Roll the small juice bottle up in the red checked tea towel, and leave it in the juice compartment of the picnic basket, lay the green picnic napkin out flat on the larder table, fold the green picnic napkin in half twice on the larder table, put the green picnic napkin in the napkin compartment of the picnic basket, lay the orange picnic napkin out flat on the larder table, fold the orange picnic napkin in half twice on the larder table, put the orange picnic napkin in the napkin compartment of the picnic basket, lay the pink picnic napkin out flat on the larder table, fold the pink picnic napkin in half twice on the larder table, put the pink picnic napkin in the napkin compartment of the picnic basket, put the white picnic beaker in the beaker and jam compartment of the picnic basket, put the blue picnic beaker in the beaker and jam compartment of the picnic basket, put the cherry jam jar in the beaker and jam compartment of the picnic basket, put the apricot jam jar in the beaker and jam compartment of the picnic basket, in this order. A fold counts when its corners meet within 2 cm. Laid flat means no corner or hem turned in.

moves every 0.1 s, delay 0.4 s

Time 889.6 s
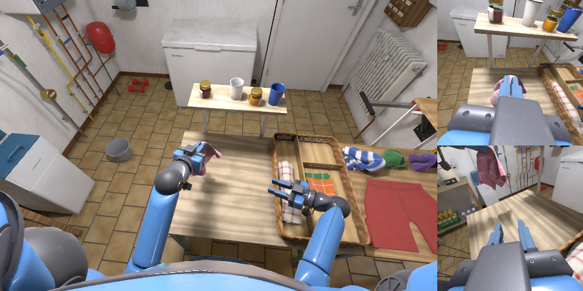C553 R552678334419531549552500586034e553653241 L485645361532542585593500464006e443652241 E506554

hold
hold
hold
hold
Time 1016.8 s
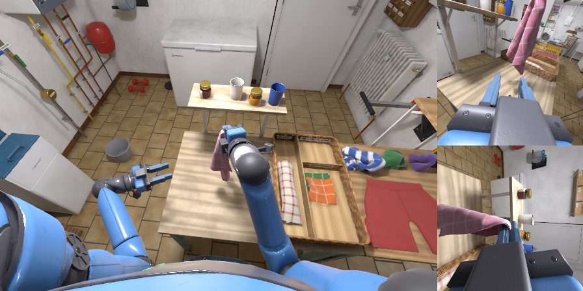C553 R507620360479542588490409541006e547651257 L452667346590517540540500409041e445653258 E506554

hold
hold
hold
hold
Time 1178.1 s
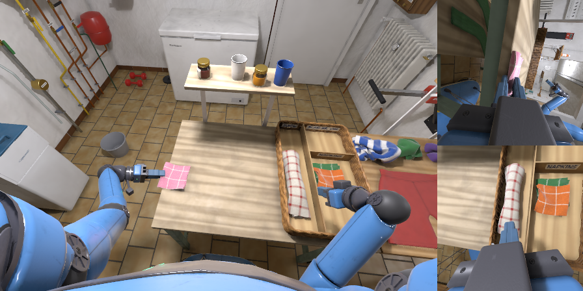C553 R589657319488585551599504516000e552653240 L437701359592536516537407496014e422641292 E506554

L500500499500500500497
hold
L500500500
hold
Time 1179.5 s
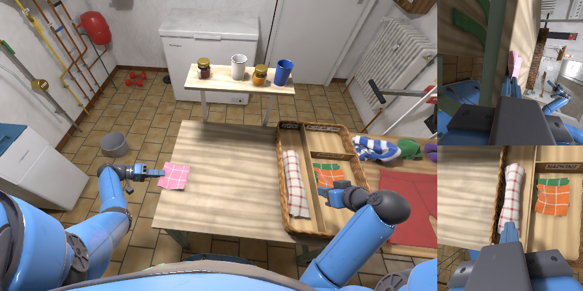C553 R589657319488585551599504516000e552653240 L437699359590540516541409496003e424642289 E506554

L505484500502499509500
L506483499502498510500
L506483499502498510500
L506484499503499510500
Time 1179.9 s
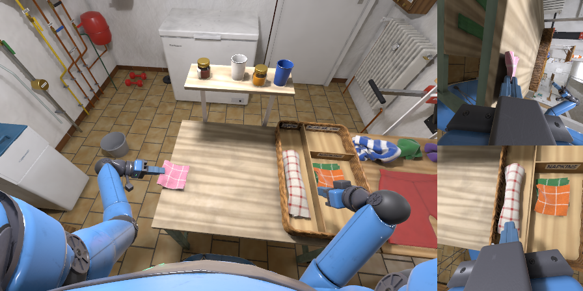C553 R589657319488585551599504516000e552653240 L438693360586549517550414495003e429646284 E506554

L507483499503499511500
L507482500503498511500
L507482499503499511500
L507484498502499511500
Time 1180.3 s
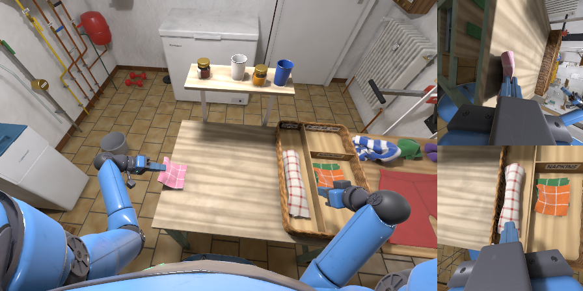C553 R589657319488585551599504516000e552653240 L441685359576561521563423493003e434649278 E506554

L509485497502499511500
L510485496503499511500
L510484495503499511500
L510484496502500511500
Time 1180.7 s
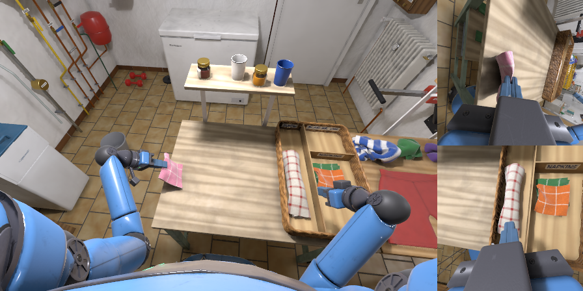C553 R589657319488585551599504516000e552653240 L444678359564572526576436491003e439650273 E506554

L511484496502500511500
L510485496502499511500
L509486496502499510500
L507489497502500507500
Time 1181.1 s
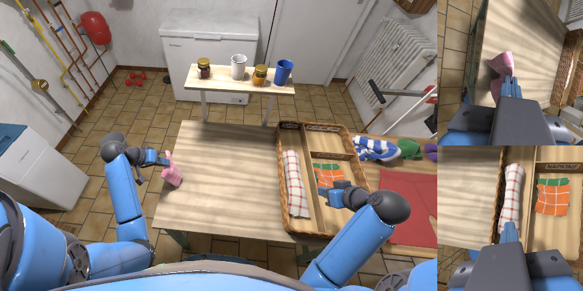C553 R589657319488585551599504516000e552653240 L448671357550581530586450490003e442651269 E506554

L505492497501500505500
L503495498501500503500
hold
hold
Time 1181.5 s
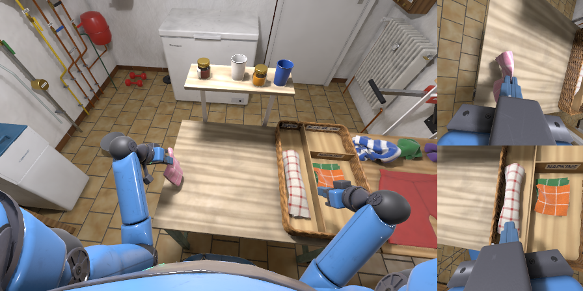C553 R589657319488585551599504516000e552653240 L452664355535587534593466490003e445652267 E506554

hold
L500500500500500501500
hold
hold
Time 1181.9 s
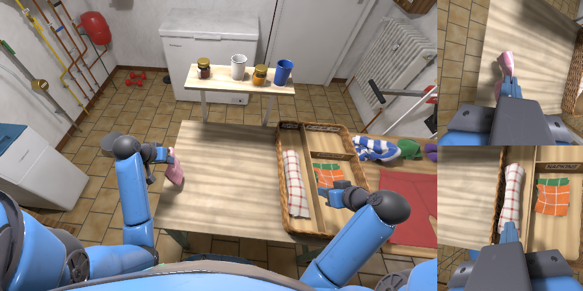C553 R589657319488585551599504516000e552653240 L453663354533588534594469489003e445652266 E506554

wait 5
B500498500
B499492500
L501499500 B498485500
R502500499 B496479500
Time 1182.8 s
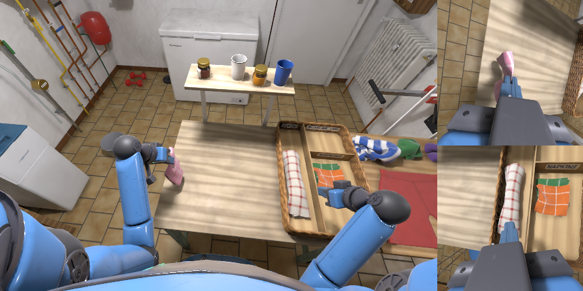C553 R589657319488585551599504516000e552653240 L453663355532588534595469489003e445652266 E506554

B495473499
B495466499
B495461500
B493457500
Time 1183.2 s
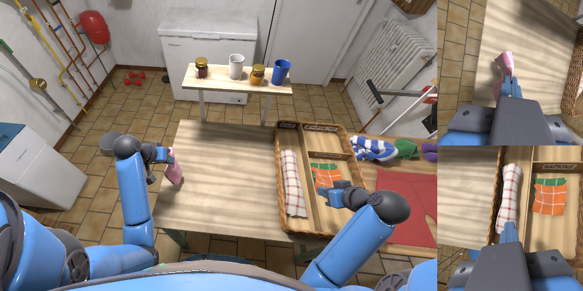C554 R590657319488585551599504516000e553653240 L454663354533588534594469489003e446652266 E506554

B492454499
B492451499
B493448500
B492446500
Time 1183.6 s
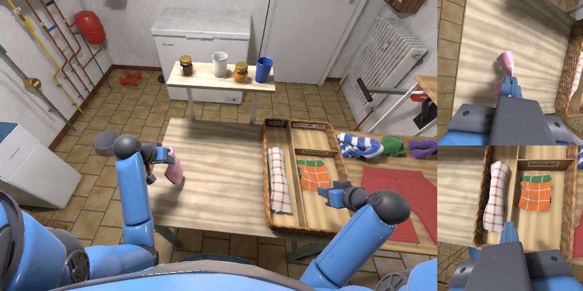C553 R589657319488585551599504516000e552653240 L454663354533588534595469489003e446652266 E506554

B492446499
B492447499
B492449499
B492451500
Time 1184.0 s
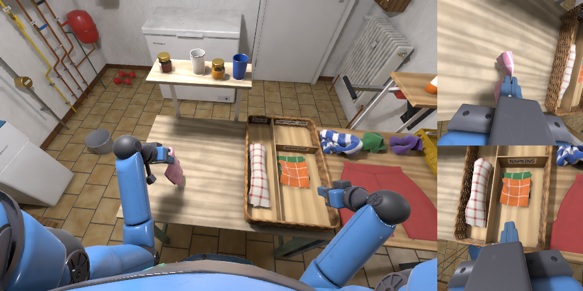C553 R589657319488585551599504516000e549653241 L454662355533588534595469489003e443652268 E506554

B493453500
B493457499
B494462499
B495467500
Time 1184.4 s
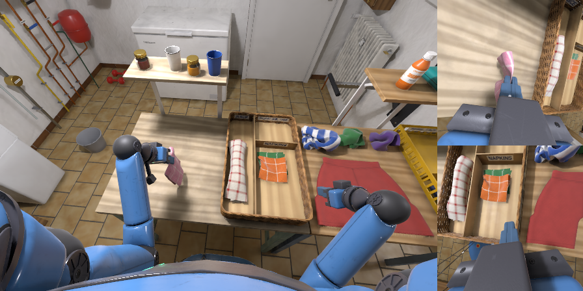C553 R589657319488585551599505516000e549653241 L453662355532588534595469489003e442652267 E506554

B496473500
B497480500
B498486500
B499492500
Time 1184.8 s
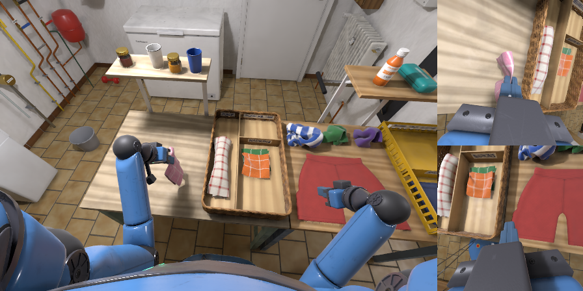C553 R589657319488585551599505516000e549653241 L453662355532588534595470489003e443652267 E506554

hold
hold
hold
hold
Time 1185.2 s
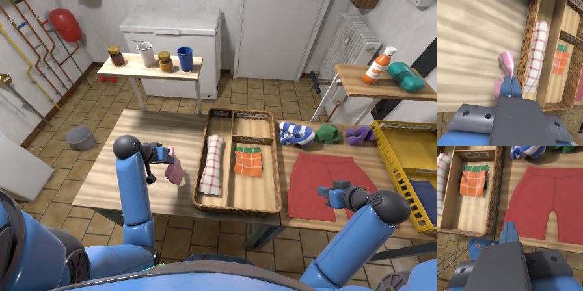C553 R589657319488585551599505516000e552653240 L453662355532588534595469489003e445652267 E506554

hold
hold
hold
hold
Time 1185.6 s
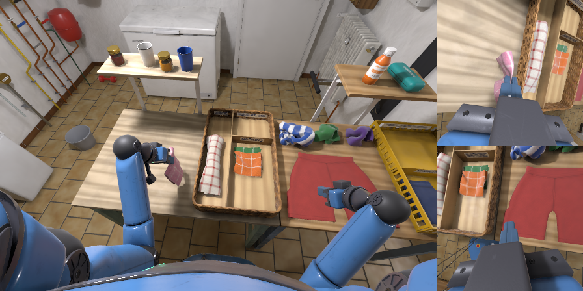C553 R589657319488585551599504516000e553653240 L454663354533588534595469489003e446652266 E506554

hold
hold
hold
L501499500
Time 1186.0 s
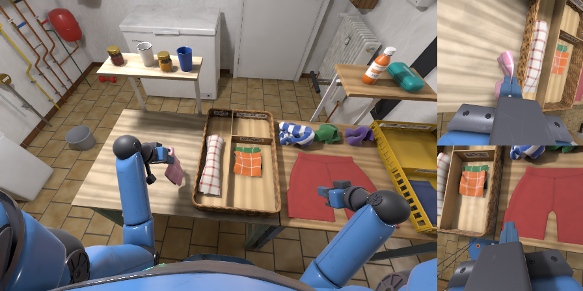C553 R589657319488585551599504516000e552653240 L453662355532588534595469489003e445652267 E506554

R502500500 L502498499
R505499500501500500500 L504495498501500500500
R508499500502501500500 L507491496502499500500
R512499501503501500500 L510485494502499500500
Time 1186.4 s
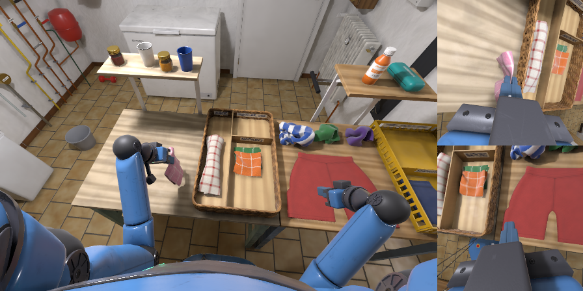C553 R589657319488585551599504516000e552653240 L453663355532588534595469489003e445652267 E506554

R515499501504501500500 L513481493502499499500
R516499501504501500500 L516481492503499499500
R515500502504501500500 L519483492503499500500
R514500502504501500500 L525488492
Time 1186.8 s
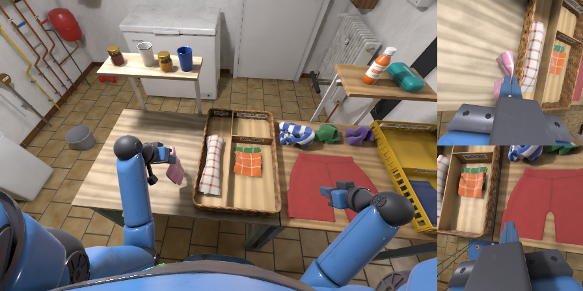C553 R593657319488584554599504515000e553653241 L457658353532587537595470490003e446652265 E506554

R513500501503501499500 L531493492501500500500
R512500501502501499500 L535496492
R511500501502500500500 L538497493500500500500
R510500501503500500500 L538498493500500501500
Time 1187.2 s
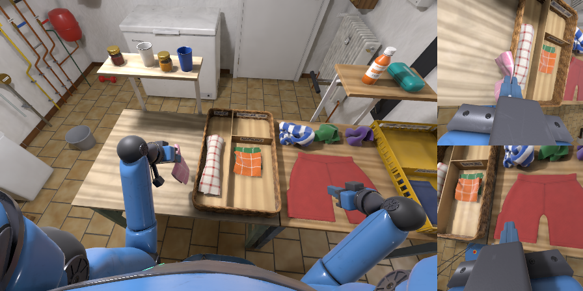C553 R599657320489580559599503514000e554653242 L465651349532586540595470490003e447652264 E506554

R510500502503501500500 L538499492
R509501502502501500500 L539499493
R509501502502501500500 L539499494500500500500
R510500502502501500500 L539499494
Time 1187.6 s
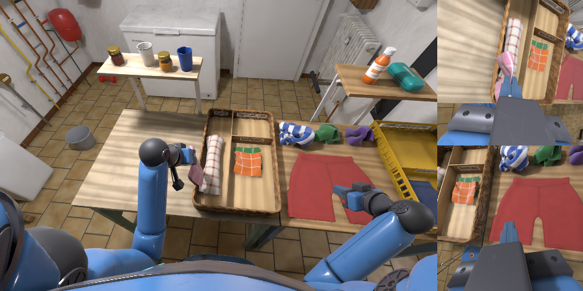C553 R604657320490578561599502514000e555653243 L480650346531586541595470490003e449652263 E506554

R511500501502501500500 L539499494500501501500
R510501501502501500500 L538499494
R508501501502500500500 L538499494
R507500501502500499500 L537500494500500500500
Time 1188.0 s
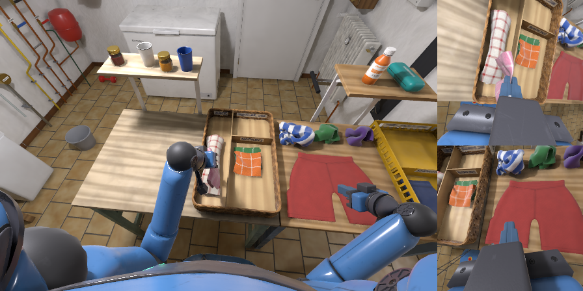C553 R608657321490576564599502512000e556653244 L497650343530586541595472491003e452652265 E506554

R507500500 L536500495
R506500500501501500500 L536500495
R505500501 L537500495499501500500
R505500501502500500500 L538499495
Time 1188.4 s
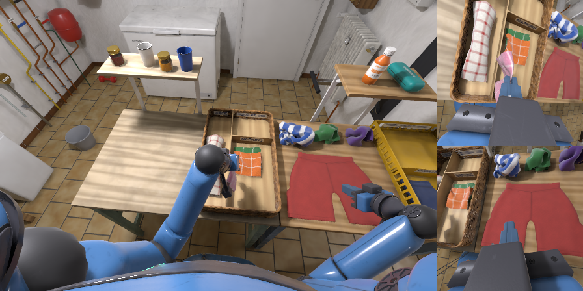C553 R612657322491574567599501512000e558652245 L514650340529586541596473490003e458651269 E506554

R506500501502500500500 L540499494499500500500
R506501500 L541499493
R505501500501500500500 L540500494
R505500501502500500500 L539500494499501500500
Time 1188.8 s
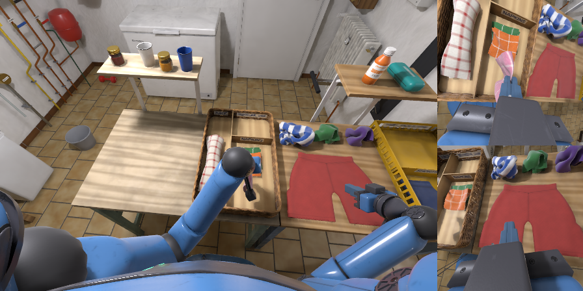C553 R615657322492573568599501511000e559652246 L531650338529587540596473490003e466649272 E506554

R505500501 L538499493499501501500
R504501500501501500500 L536501494
R504500500 L533504495499500500500
R503500500 L524508497497501500500
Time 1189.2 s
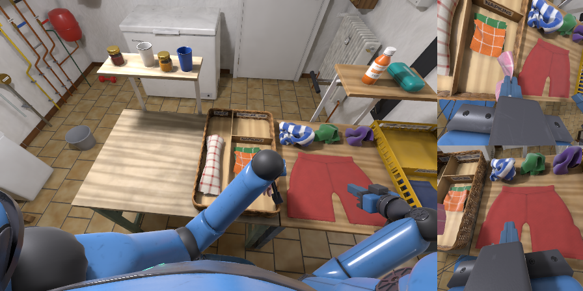C553 R617658322492571570599501511000e560652246 L549650335528588539596474490003e477645275 E506554

R502500500501500500500 L516511498496501500500
L509515499496501500500
L505518499496502500500
L503519500495502500500
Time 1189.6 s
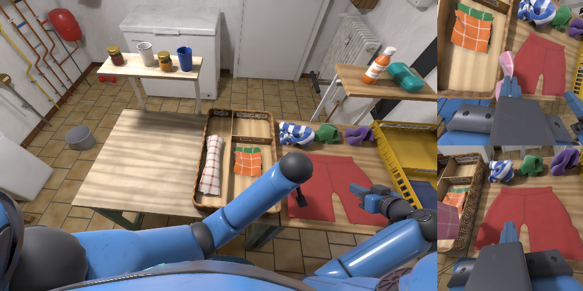C553 R619658323492570571599501510000e561652246 L565652333527589537596475490003e488640277 E506554

L503519500495501500500
L502515499496501500500
L501510499497501500500
L501506499
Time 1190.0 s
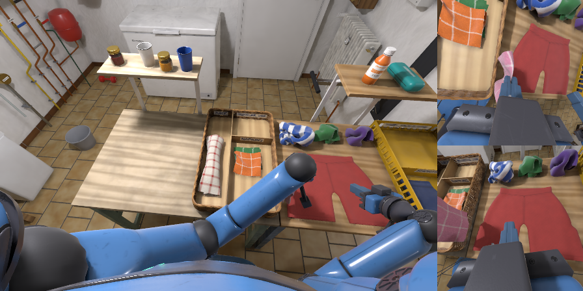C553 R620658323492570571599501510000e561652246 L568660332528591530596474490003e489639278 E506554

hold
L500500500
hold
hold
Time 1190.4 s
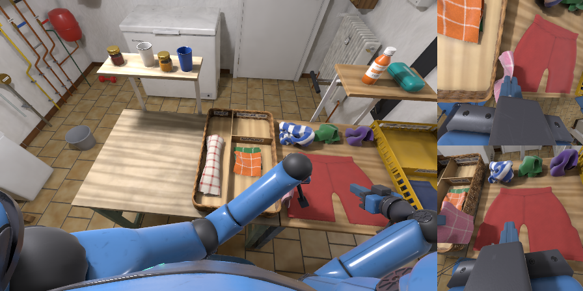C553 R620658323492570571599501510000e561652246 L569665332528593525596474490003e488639279 E506554

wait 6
L499500500
L498500500
L496501500499500499500
L493501500499500498500
L489501500499500496500
L487502500499500495500
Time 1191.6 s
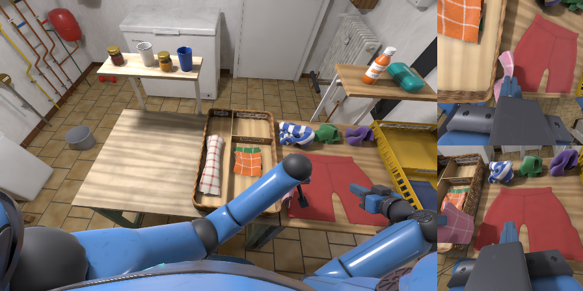C553 R620658323492570571599501510000e561652246 L569665332528593525596474490003e488639279 E506554

L486503501499500495500
L485503502499500495500
L484503502499501495500
L484503502499500495500
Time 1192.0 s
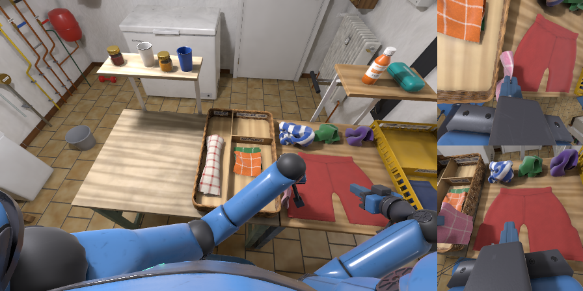C553 R620658323492570571599501510000e561652246 L566666332531592524595470490003e485641278 E506554

L485504501499500495500
L486505502500500496500
L486506502500500496500
L485506501499500496500
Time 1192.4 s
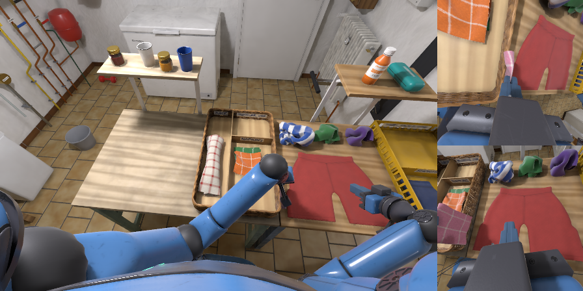C553 R620658323492570571599501510000e561652246 L558667333539589522592462490003e475646276 E506554

L485506502500500496500
L485507502500500497500
L485507502500500497500
L486506501500500498500
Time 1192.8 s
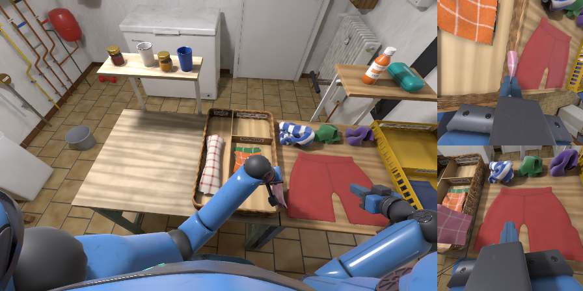C553 R620658323492570571599501510000e561652246 L553669334545587522589456491003e470648273 E506554

L486507500
L486508500500500499500
L487508501
L489507501
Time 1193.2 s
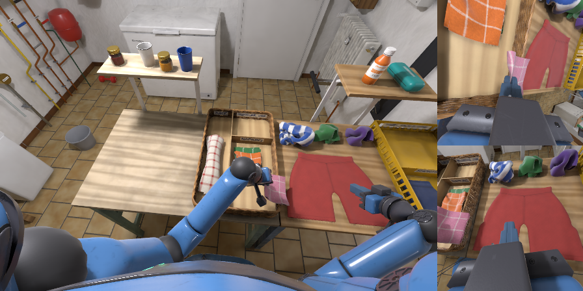C553 R620658323492570571599501510000e561652246 L546672335549584521587452491003e463650270 E506554

L489508501
L488509501500500501500
L489510501500500502500
L491511501500500503500
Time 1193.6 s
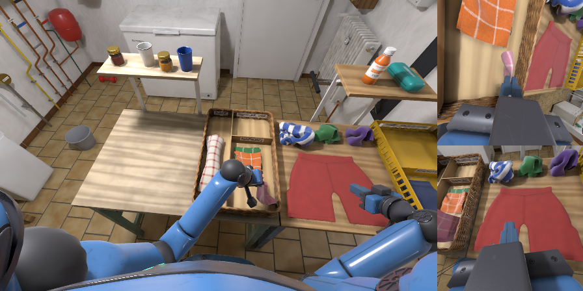C553 R620658323492570571599501510000e561652246 L540676335551584521586450491003e459651267 E506554

L491512501500500503500
L490513501500500504500
L491513501501500504500
L492513500501500504500
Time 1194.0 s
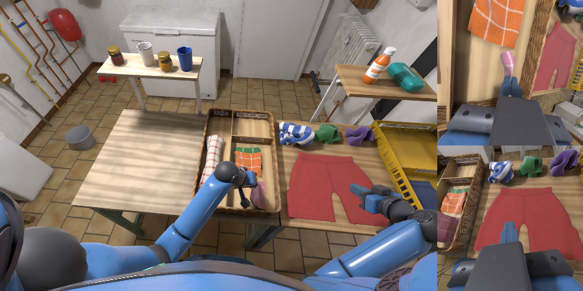C553 R620658323492570571599501510000e561652246 L535680335550584521587451491003e456652265 E506554

L492512500500500505500
L493511501500500505500
L494511501501500505500
L494512500501500505500
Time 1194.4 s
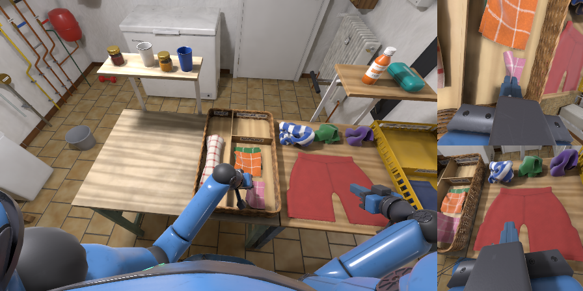C553 R620658323492570571599501510000e561652246 L531685336545587521589456490003e455652264 E506554

L494511500500500505500
L494510501500500505500
L494509501501500505500
L495508500501500505500
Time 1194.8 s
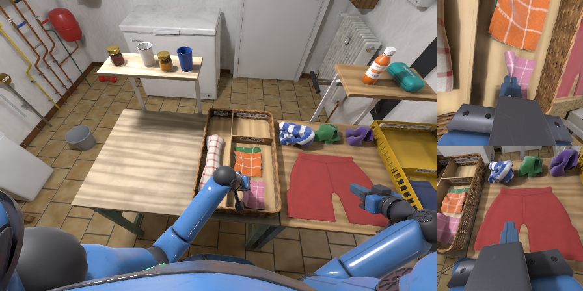C553 R620658323492570571599501510000e561652246 L528691336538590522592463490003e455652263 E506554

L496506500500500504500
L497504500500500503500
hold
hold
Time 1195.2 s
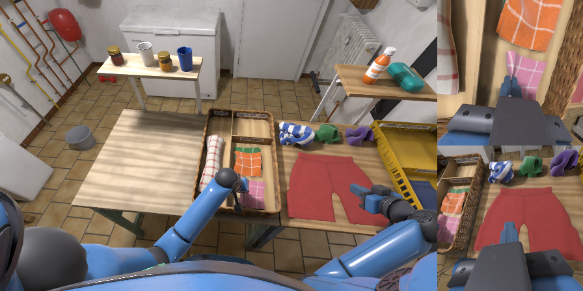C553 R620658323492570571599501510000e561652246 L525696337531592523595471490003e455652264 E506554

hold
L498500500500500500514
L498499500
hold
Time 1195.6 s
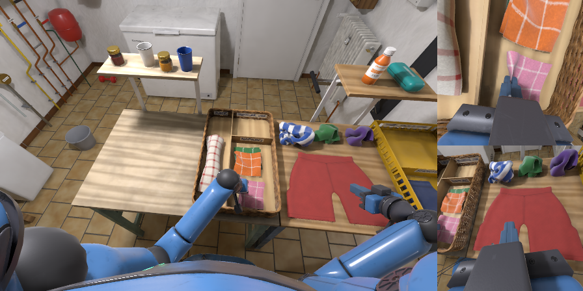C553 R620658323492570571599501510000e561652246 L524697337528593523596474490003e455652264 E506554

hold
hold
hold
hold
L500499500
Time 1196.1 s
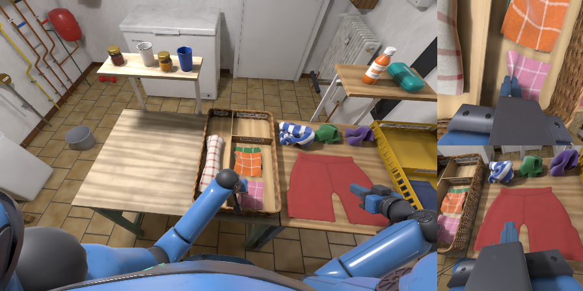C553 R620658323492570571599501510000e561652246 L524697337528593523596474490003e455652264 E506554

L499498501
L498497501
L498497500
L496496500
L495494500
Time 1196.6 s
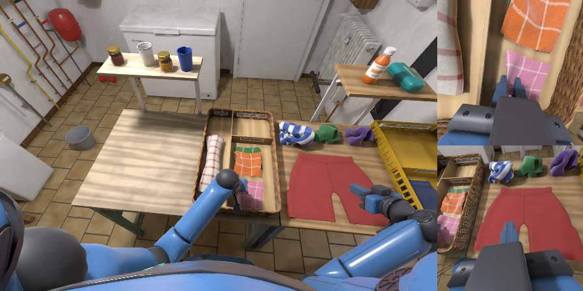C553 R620658323492570571599501510000e561652246 L524697337528593523596474490017e455652264 E506554

L494493499
L494493499
L495491499
L494490499500499501500
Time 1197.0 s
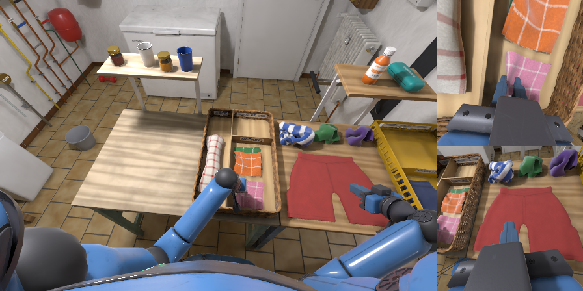C553 R620658323492570571599501510000e561652246 L522695337528593523596474490017e455652263 E506554

L494488499
L495487498500500501500
L497485498501500502500
L497483498502500503500
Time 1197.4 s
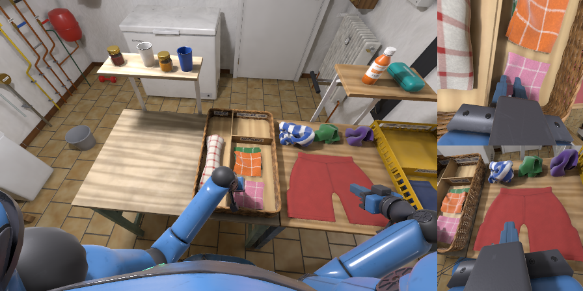C553 R620658323492570571599501510000e561652246 L520692337528593523596474490017e454652263 E506554

L498481499503500504500
L500481499503499504500
L500484499502499503500
L500489500501500502500
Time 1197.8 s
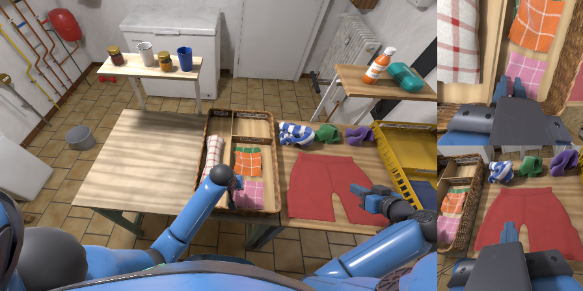C553 R620658323492570571599501510000e561652246 L518686336526593524597476490017e454652262 E506554

L500494500501500501500
L499498500
hold
hold
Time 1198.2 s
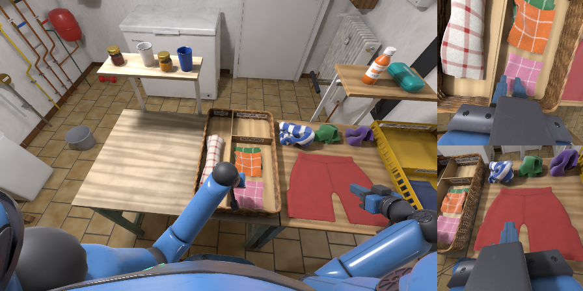C553 R620658323492570571599501510000e561652246 L517678336521594528598482490017e456652264 E506554

hold
R499499501 L499499500500500501540
R498499502501499500500 L499496501501500501540
R493498507502498500500 L497490503504499501540
